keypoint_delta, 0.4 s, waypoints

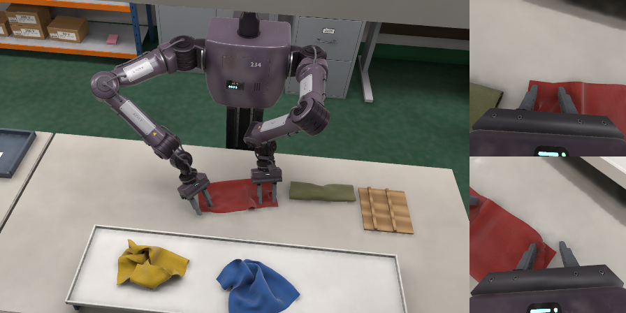R -72 1311 996, 40 84 -37, -67 -1 -74, 46. L 164 1312 1040, 7 84 -54, -99 0 -13, 42. Base. Camera 2130, 2 72 69, 100 -3 0

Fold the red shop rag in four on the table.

R496494496501500499499500501 L503494500498500499506500501 B500500500
